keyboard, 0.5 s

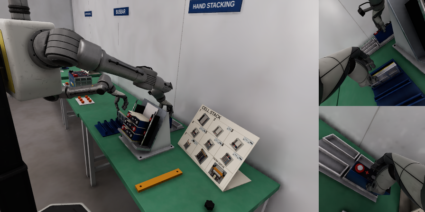R 74 588 1263, -7 100 -5, 82 9 57, 34, tips 15 27 133, 24 76 135, 7 77 135, -11 76 131. L -236 542 1243, 0 100 0, -83 0 -56, 25, tips 15 -30 134, 25 -71 135, 7 -71 135, -11 -72 132. Base. Camera 682, 3 38 93, 100 -7 0

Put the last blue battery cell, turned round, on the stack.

R> d1 r21 w1 x16 thumb 0 6 -3 index 0 -4 -2 middle -1 -3 0 ring 0 -1 0 L> x1
